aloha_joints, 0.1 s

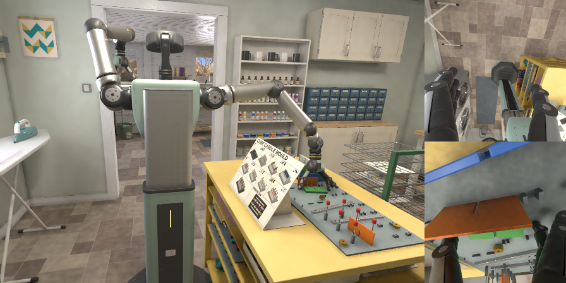R joints -14 104 -107 77 15 31 -164, -134 -759 865, -30 8 -95, -25 -97 0, 126, tips 0 -76 145, 23 102 130, 0 74 147, -23 103 129. L joints 161 17 -145 85 -84 66 -143, 510 228 1364, 0 0 -100, 0 -100 0, 126, tips 0 76 145, 23 -74 147, 0 -74 147, -23 -74 147. Torso joints 786. Base. Camera -1186 61 1432, 94 -23 -26, -23 -97 3
[2.804, 0.292, -2.537, 1.480, -1.458, 1.146, -2.496, 1.00, 0.000, 0.076, 0.145, 0.023, -0.074, 0.147, 0.000, -0.074, 0.147, -0.023, -0.074, 0.147, -0.236, 1.817, -1.866, 1.342, 0.253, 0.541, -2.856, 1.00, 0.000, -0.076, 0.145, 0.023, 0.102, 0.130, 0.000, 0.074, 0.147, -0.023, 0.103, 0.129, 0.786, 0.000, 0.000, 0.000]

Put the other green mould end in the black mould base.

[2.804, 0.292, -2.537, 1.480, -1.458, 1.146, -2.496, 1.00, 0.000, 0.076, 0.145, 0.023, -0.074, 0.147, 0.000, -0.074, 0.147, -0.023, -0.074, 0.147, -0.236, 1.817, -1.866, 1.342, 0.253, 0.541, -2.857, 0.90, 0.000, -0.065, 0.145, 0.023, 0.103, 0.129, 0.000, 0.063, 0.147, -0.023, 0.102, 0.129, 0.786, 0.000, 0.000, 0.000]
